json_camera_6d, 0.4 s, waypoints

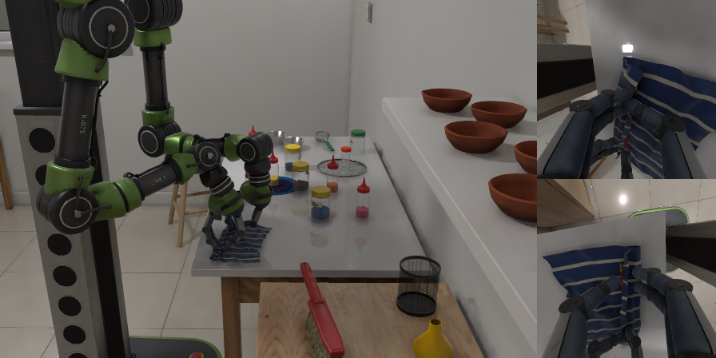R -120 166 1461, -12 92 37, -99 -15 6, 17, tips 0 -18 146, 12 16 147, -12 17 147. L -97 129 1569, -54 78 31, 83 54 10, 0, tips 0 4 142, 12 -5 144, -12 -5 144. Base. Camera 728, -1 -93 -37
{"right": {"position": [-0.120, 0.166, 1.461], "rotation": [-0.110, 0.357, -0.928, -0.987, -0.148, 0.060], "gripper": 0.017, "thumb": [0.000, -0.018, 0.146], "index": [0.012, 0.016, 0.147], "middle": [-0.012, 0.017, 0.147]}, "left": {"position": [-0.097, 0.129, 1.569], "rotation": [0.093, -0.315, 0.945, 0.835, 0.541, 0.099], "gripper": 0.000, "thumb": [0.000, 0.004, 0.142], "index": [0.012, -0.005, 0.144], "middle": [-0.012, -0.005, 0.144]}, "base": [0.000, 0.000, 0.000]}

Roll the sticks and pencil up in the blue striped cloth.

{"right": {"position": [-0.121, 0.169, 1.454], "rotation": [-0.116, 0.365, -0.924, -0.991, -0.099, 0.086], "gripper": 0.017, "thumb": [0.000, -0.017, 0.146], "index": [0.012, 0.016, 0.147], "middle": [-0.012, 0.016, 0.147]}, "left": {"position": [-0.093, 0.130, 1.568], "rotation": [0.091, -0.309, 0.947, 0.824, 0.557, 0.103], "gripper": 0.000, "thumb": [0.000, -0.009, 0.134], "index": [0.012, 0.007, 0.139], "middle": [-0.012, 0.007, 0.139]}, "base": [0.000, 0.000, 0.000]}
